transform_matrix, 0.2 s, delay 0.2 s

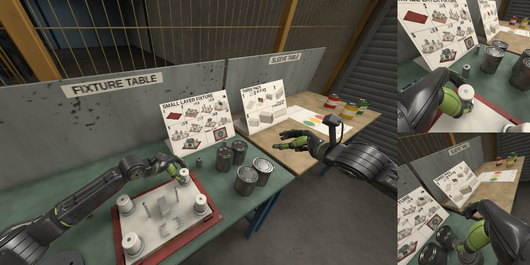R 519 -305 240, 56 60 -57, 74 -68 1, 60, tips 15 9 124, 24 85 125, 6 84 125, -10 40 66, -21 39 60. L 491 60 82, -9 -62 -78, -99 14 1, 33, tips 16 -20 124, 24 -67 125, 6 -69 125, -10 -43 56, -22 -42 51. Base. Camera 111 -1 583, 80 0 -60, 0 -100 0
right matrix: 0.385 0.736 0.557 0.519 0.425 -0.677 0.601 -0.305 0.819 0.005 -0.574 0.240; gripper: 0.060; thumb: 0.015 0.009 0.124; index: 0.024 0.085 0.125; middle: 0.006 0.084 0.125; ring: -0.010 0.040 0.066; little: -0.021 0.039 0.060
left matrix: -0.103 -0.991 -0.090 0.491 -0.775 0.136 -0.618 0.060 0.624 0.006 -0.781 0.082; gripper: 0.033; thumb: 0.016 -0.020 0.124; index: 0.024 -0.067 0.125; middle: 0.006 -0.069 0.125; ring: -0.010 -0.043 0.056; little: -0.022 -0.042 0.051
base: 0.000 0.000 0.000

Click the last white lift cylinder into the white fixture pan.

right matrix: 0.384 0.736 0.558 0.519 0.426 -0.677 0.600 -0.305 0.819 0.007 -0.573 0.240; gripper: 0.061; middle: 0.006 0.085 0.125
left matrix: -0.102 -0.991 -0.090 0.491 -0.780 0.136 -0.610 0.060 0.617 0.008 -0.787 0.082; gripper: 0.038; thumb: 0.015 -0.017 0.124; index: 0.024 -0.070 0.125; middle: 0.006 -0.072 0.125; ring: -0.010 -0.044 0.055; little: -0.021 -0.042 0.051
